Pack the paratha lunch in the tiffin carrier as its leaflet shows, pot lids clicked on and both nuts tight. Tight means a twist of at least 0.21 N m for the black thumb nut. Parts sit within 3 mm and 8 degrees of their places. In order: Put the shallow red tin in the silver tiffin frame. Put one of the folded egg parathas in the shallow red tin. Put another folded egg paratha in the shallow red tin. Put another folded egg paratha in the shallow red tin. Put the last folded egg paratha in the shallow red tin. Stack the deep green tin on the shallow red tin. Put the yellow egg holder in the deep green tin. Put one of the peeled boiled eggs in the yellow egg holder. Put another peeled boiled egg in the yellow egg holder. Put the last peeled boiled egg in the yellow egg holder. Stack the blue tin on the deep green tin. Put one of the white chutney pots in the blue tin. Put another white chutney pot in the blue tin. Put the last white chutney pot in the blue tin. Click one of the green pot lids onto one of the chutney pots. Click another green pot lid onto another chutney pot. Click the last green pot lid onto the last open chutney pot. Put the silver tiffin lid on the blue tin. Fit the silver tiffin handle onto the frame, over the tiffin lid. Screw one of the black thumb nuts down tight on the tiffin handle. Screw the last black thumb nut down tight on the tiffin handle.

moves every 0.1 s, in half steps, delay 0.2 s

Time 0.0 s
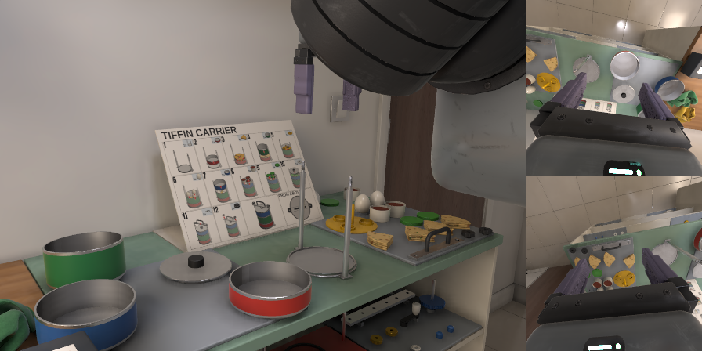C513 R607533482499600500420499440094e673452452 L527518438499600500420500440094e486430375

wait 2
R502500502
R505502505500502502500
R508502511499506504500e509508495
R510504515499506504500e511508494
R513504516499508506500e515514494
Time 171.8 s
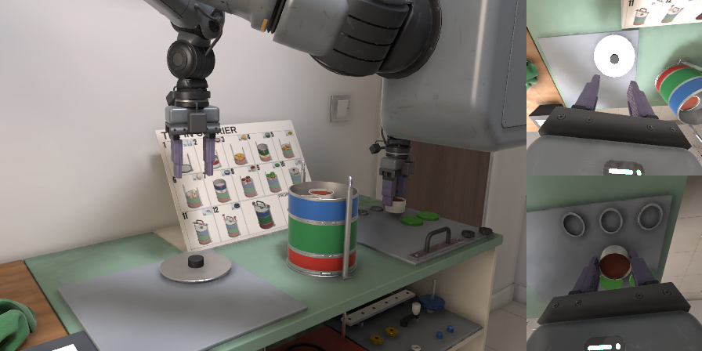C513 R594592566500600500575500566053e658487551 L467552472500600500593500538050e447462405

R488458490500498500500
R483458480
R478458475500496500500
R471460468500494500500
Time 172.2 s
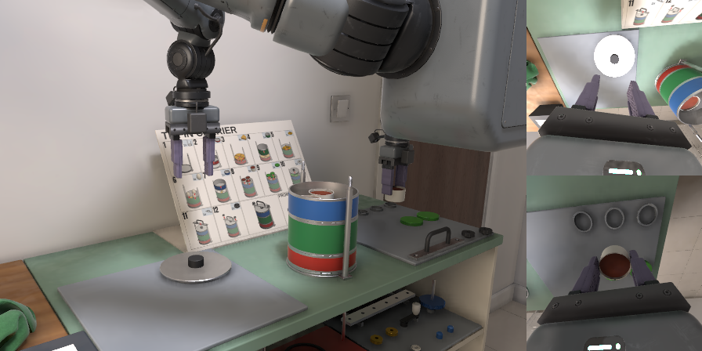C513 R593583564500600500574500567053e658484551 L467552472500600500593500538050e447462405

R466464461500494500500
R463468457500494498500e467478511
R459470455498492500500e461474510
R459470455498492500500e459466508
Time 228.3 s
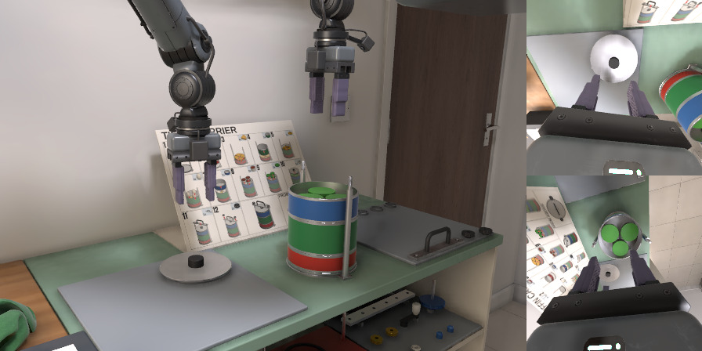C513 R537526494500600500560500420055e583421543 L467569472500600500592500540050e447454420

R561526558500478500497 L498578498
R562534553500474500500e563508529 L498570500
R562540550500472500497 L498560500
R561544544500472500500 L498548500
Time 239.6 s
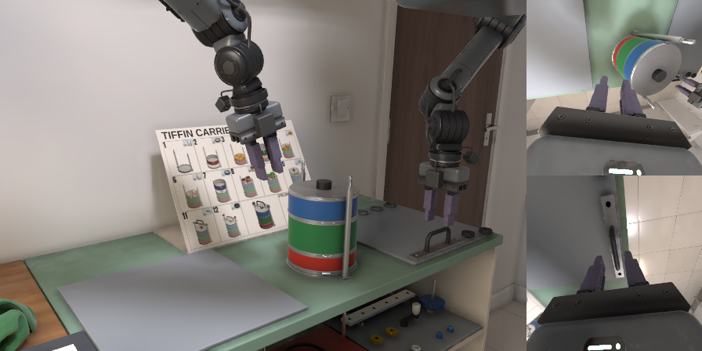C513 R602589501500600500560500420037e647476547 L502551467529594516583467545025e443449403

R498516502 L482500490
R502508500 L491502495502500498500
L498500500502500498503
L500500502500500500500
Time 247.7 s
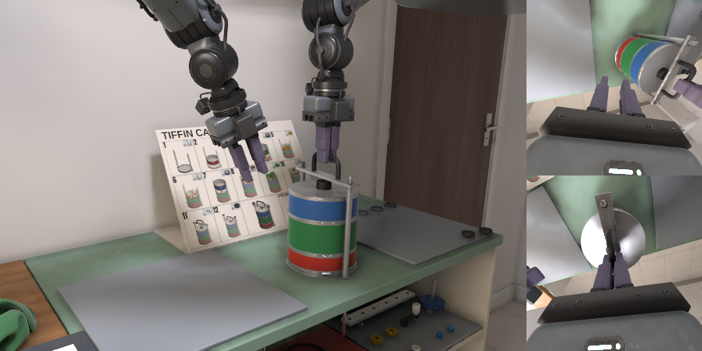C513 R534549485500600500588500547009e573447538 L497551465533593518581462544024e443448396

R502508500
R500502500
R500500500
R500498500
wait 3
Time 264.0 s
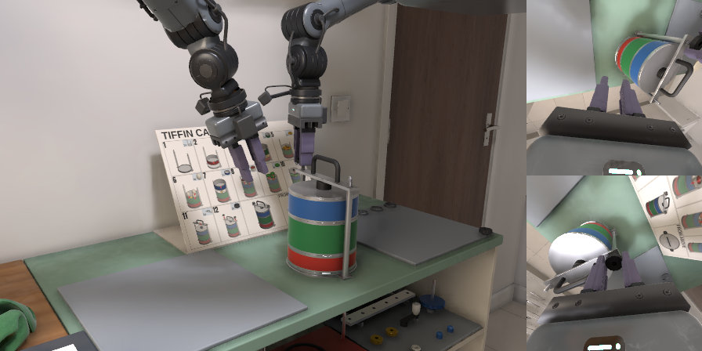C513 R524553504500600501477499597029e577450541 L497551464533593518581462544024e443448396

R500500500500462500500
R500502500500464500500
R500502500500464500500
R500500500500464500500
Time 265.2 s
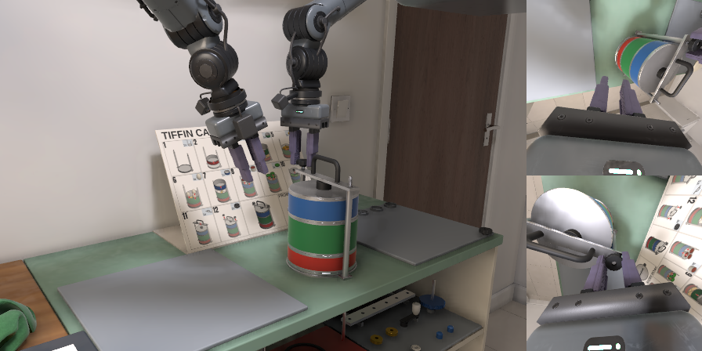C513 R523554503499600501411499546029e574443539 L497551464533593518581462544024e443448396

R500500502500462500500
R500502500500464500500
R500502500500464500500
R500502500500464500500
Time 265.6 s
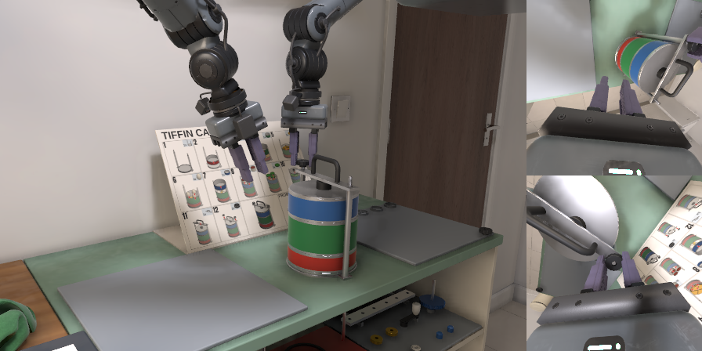C513 R524554503499600500402499518029e572441538 L497551464533593518581462544024e443448396

R500500500500464500500
R500500500500462500500
R500500500500462500500
R500502500500462500500
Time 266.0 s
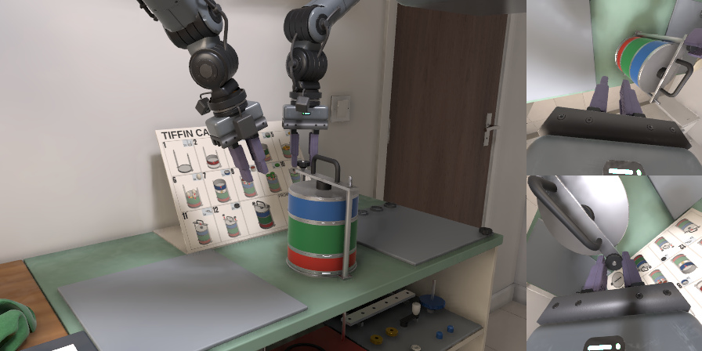C513 R524555503499600500400499490029e571438537 L497551464533593518581462544024e443448396

R500502500500464500500
R500502500500476500500
hold
hold
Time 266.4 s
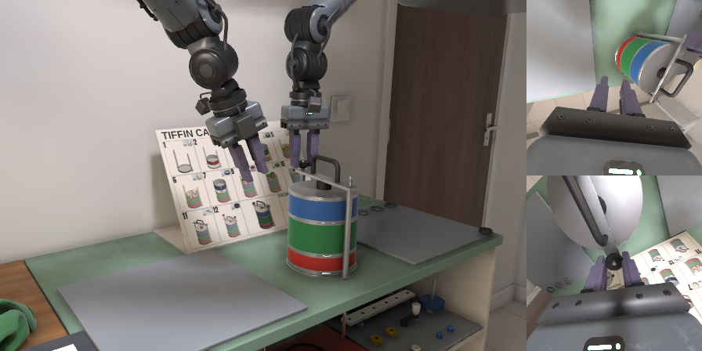C513 R524555503499600500406499465029e570436536 L497551464533593518581462544024e443448396

R500502500500508500500
R500502500500518500500
R500502500500522500500
R500500500500522500500
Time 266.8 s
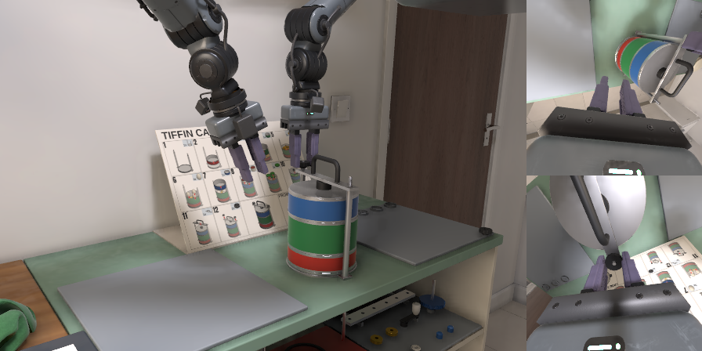C513 R524555503499600500405499467029e570437536 L497551464533593518581462544024e443448396

R500500500500518500500
R500500500500512500500
R500500500500508500500
hold
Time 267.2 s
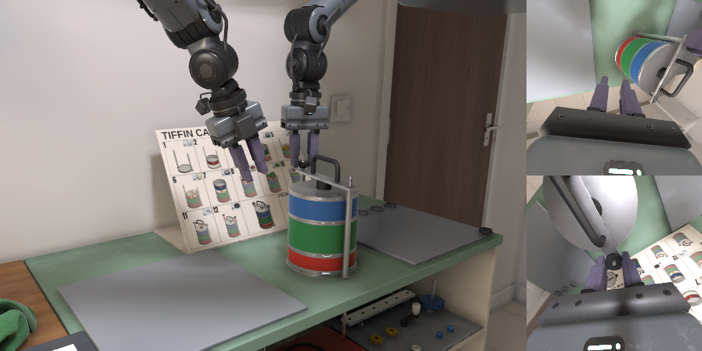C513 R524555503499600500402499481029e571438537 L497551464533593518581462544024e443448396

hold
R500500500500514500500
R500500500500530500500
R500500500500534500500
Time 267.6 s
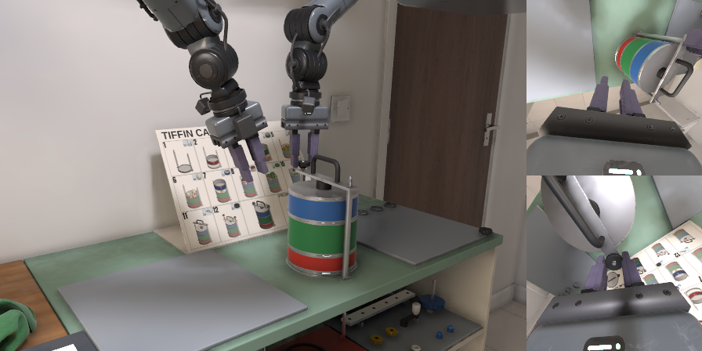C513 R524555503499600500401499485029e571438537 L497551464533593518581462544024e443448396

R500502500500534500500
R500502500500534500500
R500502500500534500500
R500502500500534500500e502506502 Le500502500
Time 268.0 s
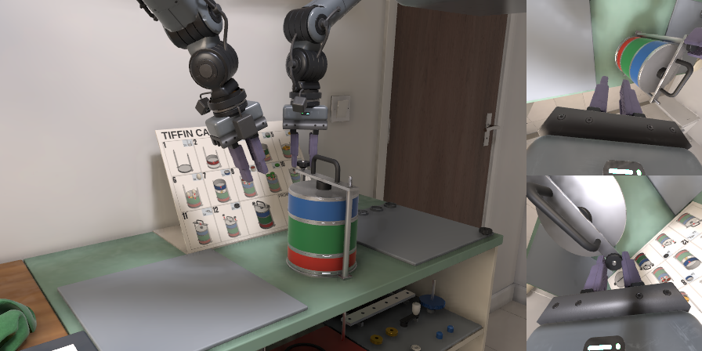C513 R524555503500600500401499511029e572441538 L497551464533593518581462544024e443448396

R500502500500536500500
R500502500500536500500
R500502500500534500500
R500502498500534500500
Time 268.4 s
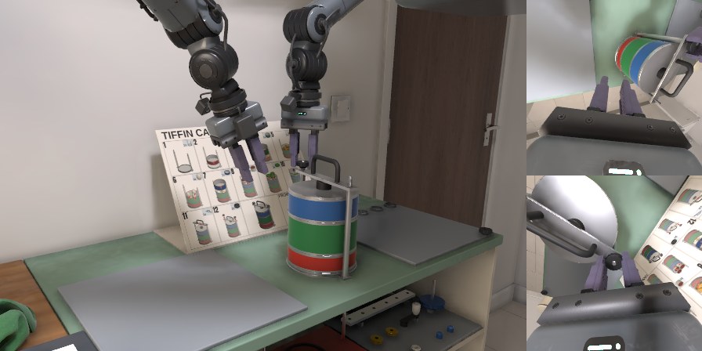C513 R524555503500600501407499537029e573443539 L497551464533593518581462544024e443448396

R500502498500534500500
R500502498500534500500
R498502500500534500500
R498502500500534500500
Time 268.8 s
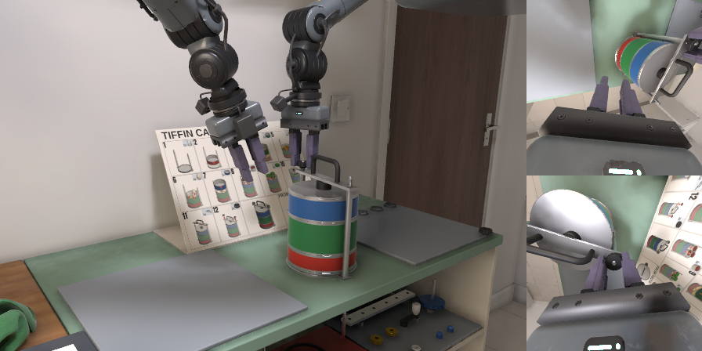C513 R524555504500600501420499560029e574445539 L497551465533593518581462544024e443448396

R500502500500534500500
R500504500500536500500
R500504500500536500500
R500504500500534500500
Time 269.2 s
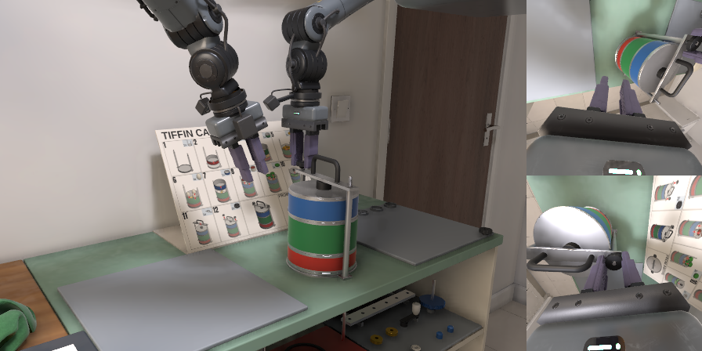C513 R524555504500600501439499579029e575448540 L497551464533593518581462544024e443448396

R500504500500534500500
R500504500500534502500
R500504500500532500500
R500504500500526500500
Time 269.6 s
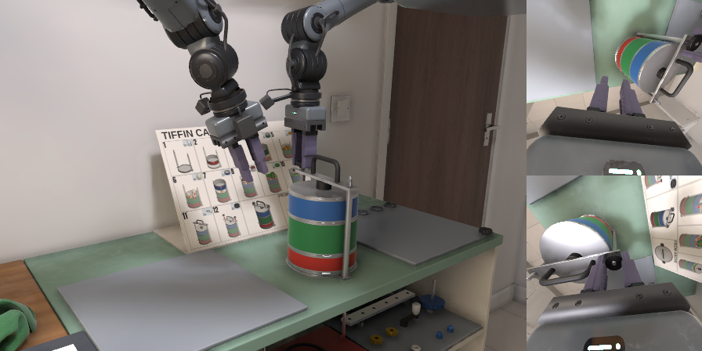C513 R524555504500600501462499592029e577450541 L497551464533593518581462544024e443448396

R498504500500516500500
R498504500500508500500
hold
hold
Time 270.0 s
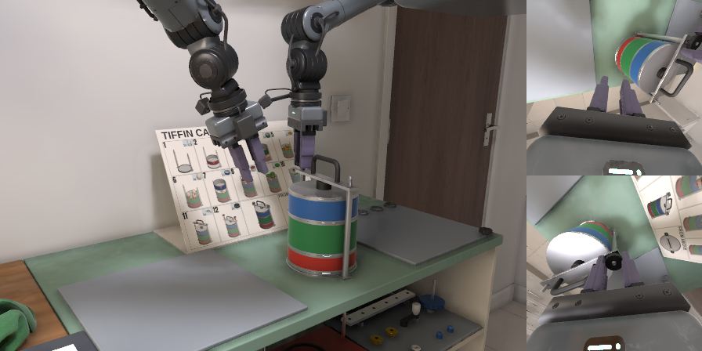C513 R524555504500600501478500597029e577452541 L497551464533593518581462544024e443448396

R498504500500520500500
R498502500500546500500
R498502500500570502500
R498502500500590502500
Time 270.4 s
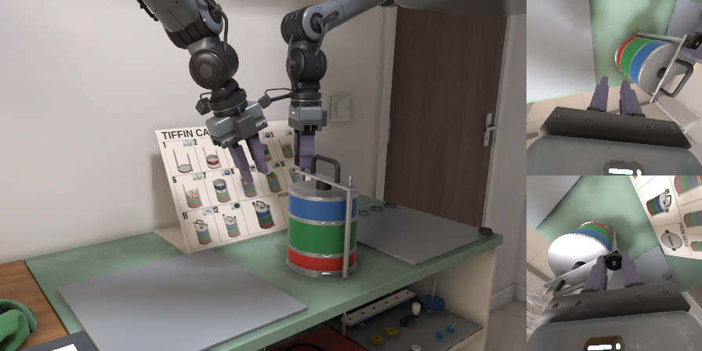C513 R524555504501600501490500599029e578453541 L497551464533593518581462544024e443448396

R500502500500598500500e506518501
R500502500500598500500e500500500
R498502500500600500500e502504500
R498502500500600500500e498500498
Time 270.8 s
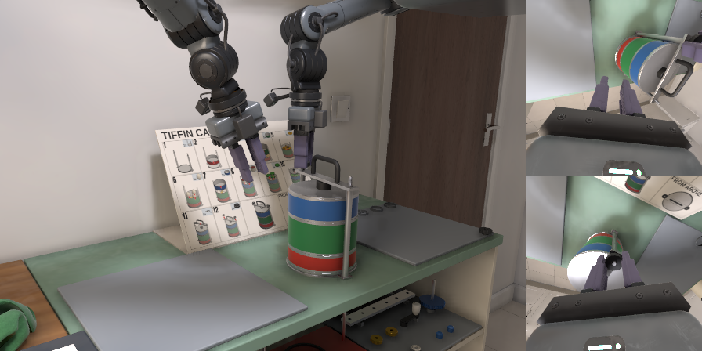C513 R524555504500600500554500584029e579456541 L497551464533593518581462544024e443448396

R498502500500598500500e500502500
R500502502500598500500e498496500
R500502502500600500500e500500500
R500502502500598500500e500502500
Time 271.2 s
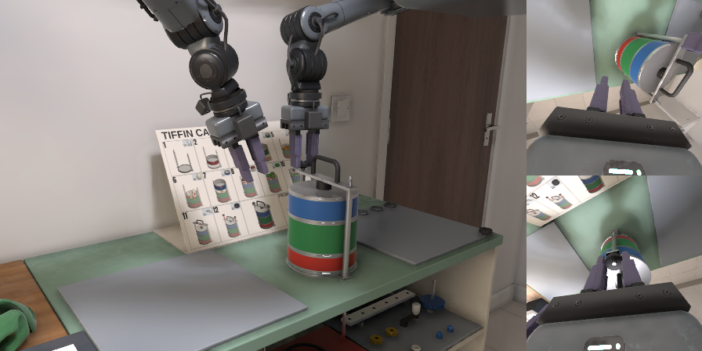C513 R524555503500600500597500523029e579456541 L497551464533593518581462544024e443448396

R500502500500600500500e500502500
R500502500500600500500e502506500
R500502502500598500500e500500500
R500502502500598500500e500500500
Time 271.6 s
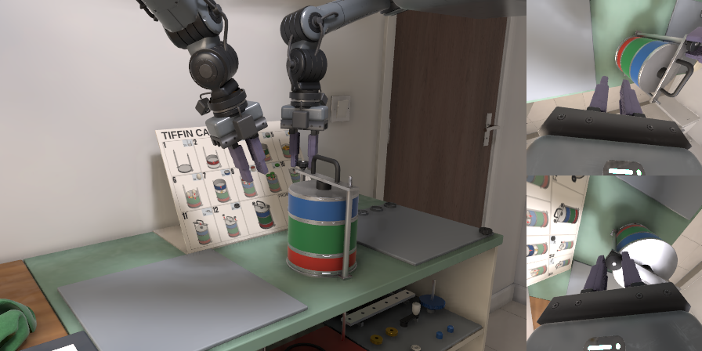C513 R524555503500600499586500449029e579457541 L497551464533593518581462544024e443448396

R500502500500598500500e498496500
R500502500500600500500e502504500
R500502500500600500500e500500500
R500502500500596500500
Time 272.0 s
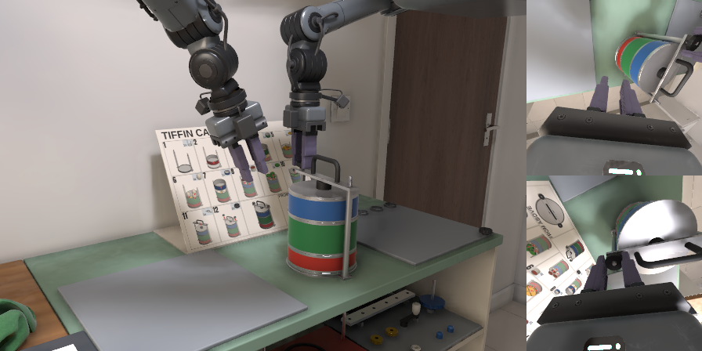C513 R524555503500600500528500404029e579457541 L497551464533593518581462544024e443448396

R500502500500576500500e504510499
R500502500500552500500
R500502500500526500500
hold
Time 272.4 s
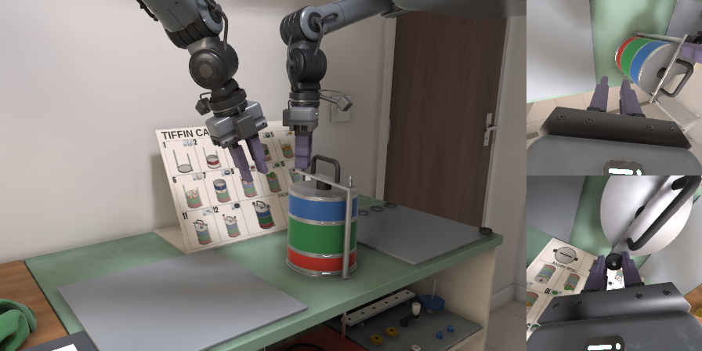C513 R524555503499600500464500407029e580458541 L497551464533593518581462544024e443448396

hold
R500502500500500500514
R500502500500500500507
hold
hold
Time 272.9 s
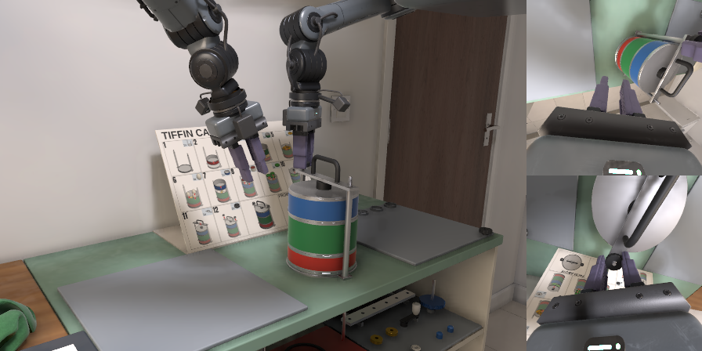C513 R524555503499600500457500410029e580459541 L497551464533593518581462544024e443448396

hold
hold
R500498500500498500500
R500492500500494500500
R500488500500490500500
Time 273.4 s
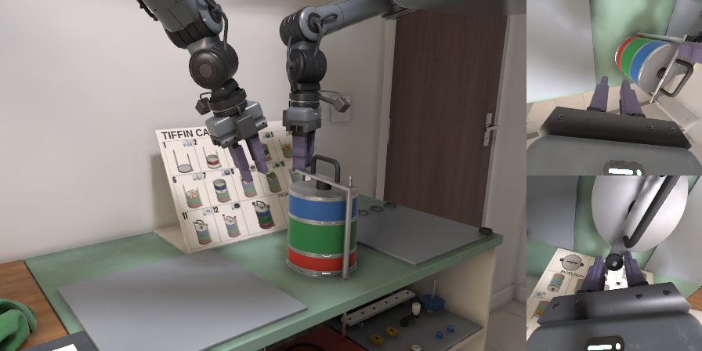C513 R524555503499600500458500409036e580459541 L497551464533593518581462544024e443448396

R500486500500480500500
R500486500500466500500
R500490500500448500500
R500496500500432500500
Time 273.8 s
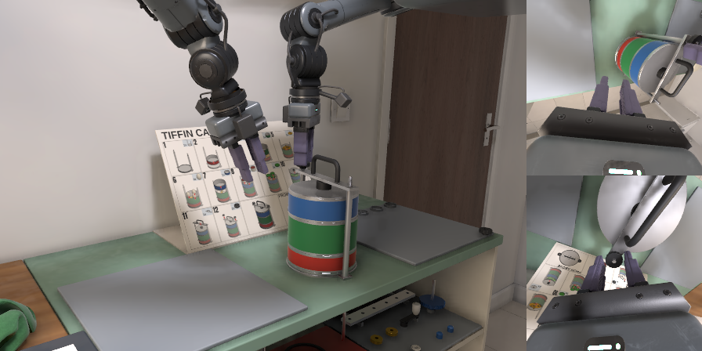C513 R524552503499600500473500404036e580456542 L497551464533593518581462544024e443448396

R500500500500418500500e490474498
R500500500500406500500e488468498
R500500500500402500500e487470496
R500502500500402500500e489472496
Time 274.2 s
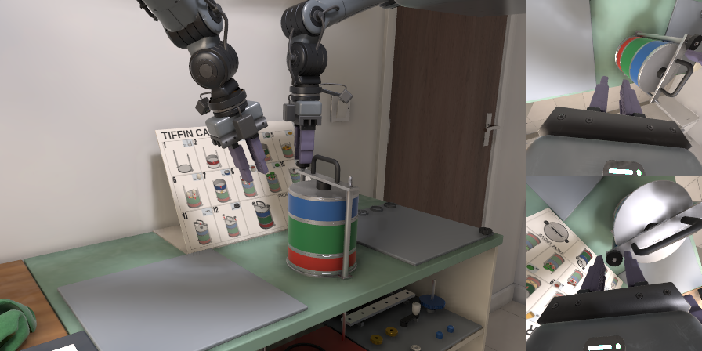C513 R524552503500600500534500406036e578451541 L497551464533593518581462544024e443448396

R498500500500402500500e487472494
R500500500500400500500e489472494
R502498500500400500500e485470492
R498500500500402500500e484470490
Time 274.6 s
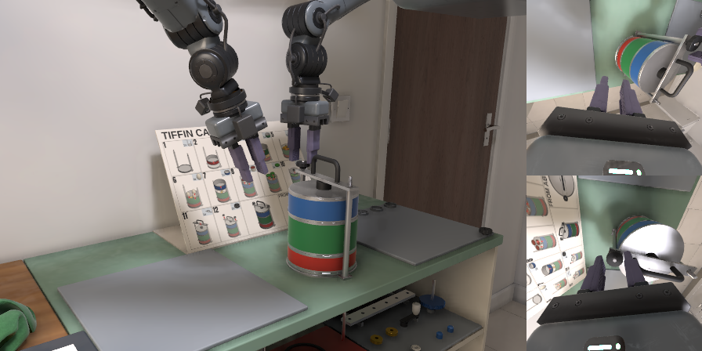C513 R524552503500600499590500456036e575444540 L497551464533593518581462544024e443448396

R502502498500402500500e486470490
R500498500500402500500
R498500502500402500500
R500500500500402500500
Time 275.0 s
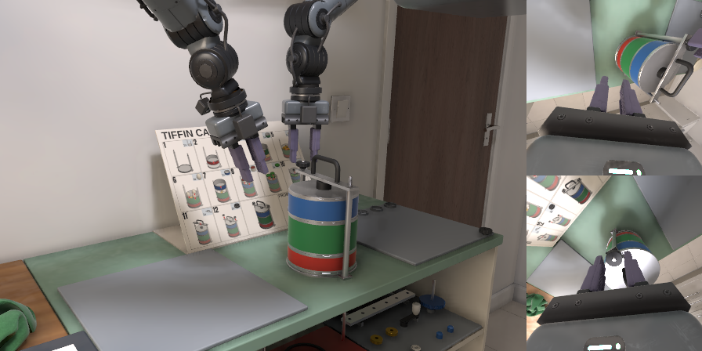C513 R524552504501600500596500529036e572437538 L497551464533593518581462544024e443448396

R500498500500402500500e486466484
R500498500500400500500e483464480
R500500502500400500500e490480489
R500500500500402500500e495492495
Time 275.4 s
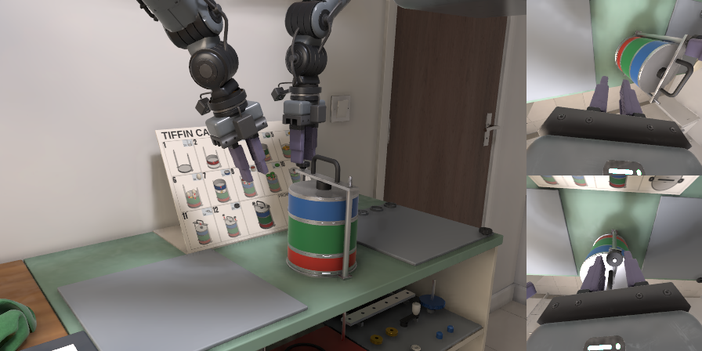C513 R524552504500600500549499587036e569430534 L497551464533593518581462544024e443448396

R500500500500402500500e502500502
R500500500500402500500e502500502
R500500502500402500500e500498500
R500500500500402500500e500500500
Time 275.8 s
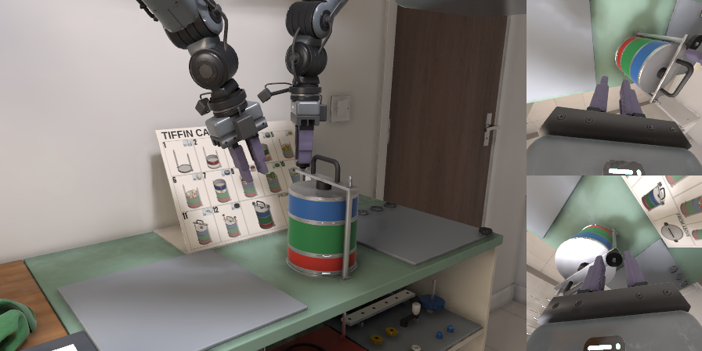C513 R524552504500600501475499597036e568430533 L497551464533593518581462544024e443448396

R500502500500402500500e500500500
R500500500500400500500e502502502
R500498500500400500500e497494496
R502500500500404500500e500498500
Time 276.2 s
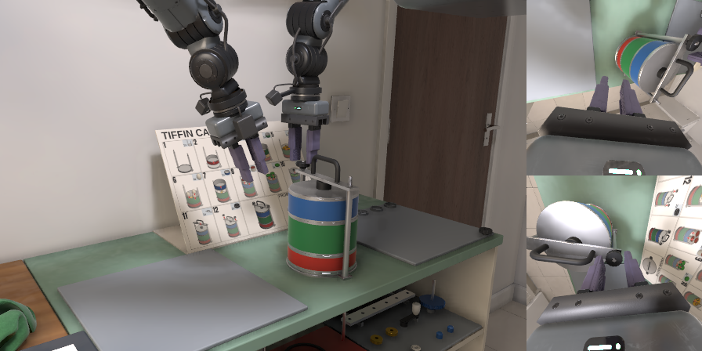C513 R523552504500600501415499552036e568430533 L497551464533593518581462544024e443448396

R500500500500412500500e498496498
R502504500500424500500
R500508498500442500500
R500512500500458500500
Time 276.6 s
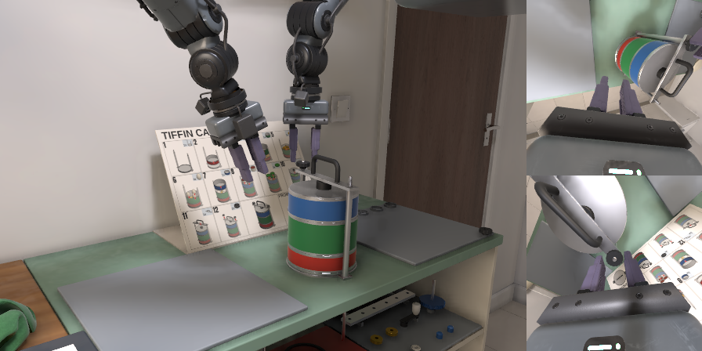C513 R524552504499600500401499488036e567428532 L497551465533593518581462544024e443448396

R498514502500474500500
R498512500500488500500
R500508500500496500500
hold
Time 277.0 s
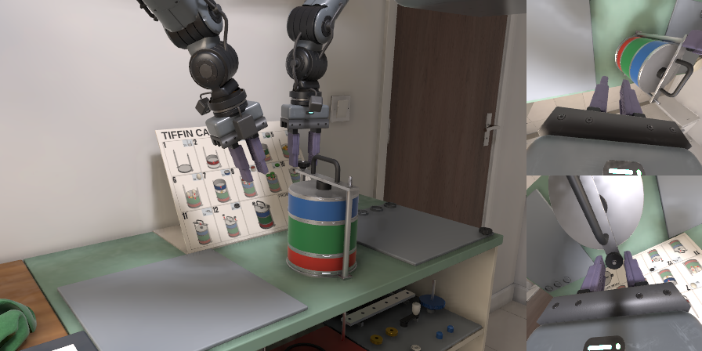C513 R524555503499600500406499466036e565428530 L497551464533593518581462544024e443448396

hold
hold
R502498498
R501498496500500500464
R502498498
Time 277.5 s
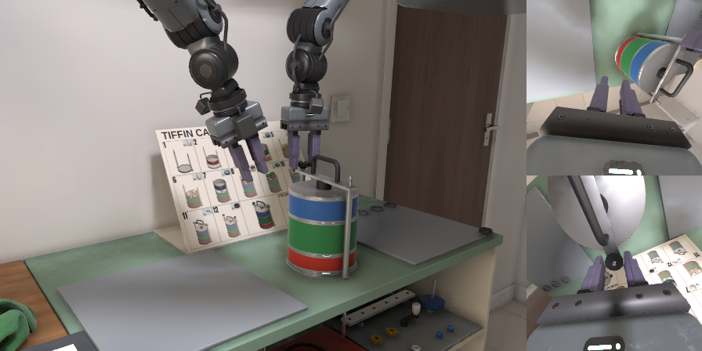C513 R524555503499600500406499466036e565429530 L497551464533593518581462544024e443448396

hold
hold
hold
hold
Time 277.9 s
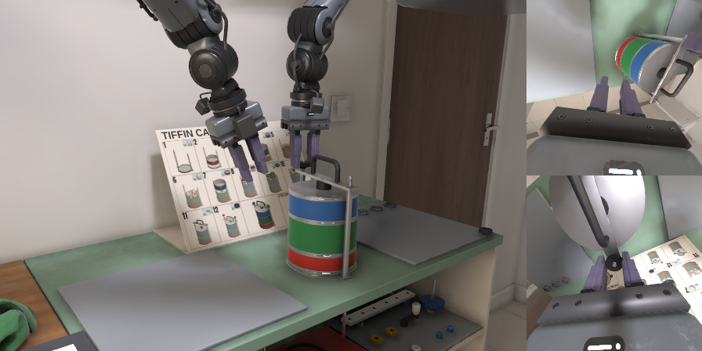C513 R524555503499600500406499466029e565428530 L497551464533593518581462544024e443448396

R500500500500502500500
R500500502500516500500
R500502502500532500500
R500502502500552500500
R500502502500570500500
R500502502500586500500
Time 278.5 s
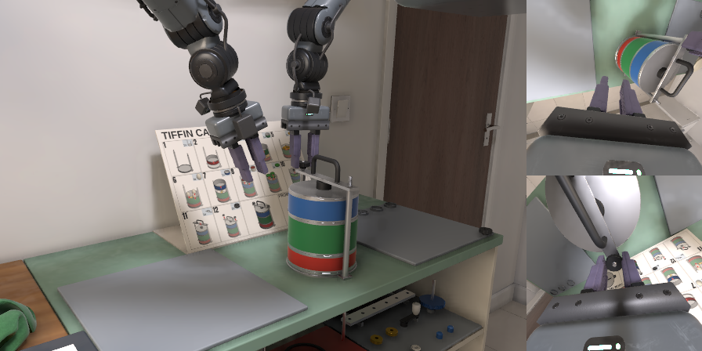C513 R524555503499600500402499483028e567431532 L497551464533593518581462544024e443448396

R500502502500598500500
R500502502500602500500
R502502502500602500500
R502500502500602500500e516528514
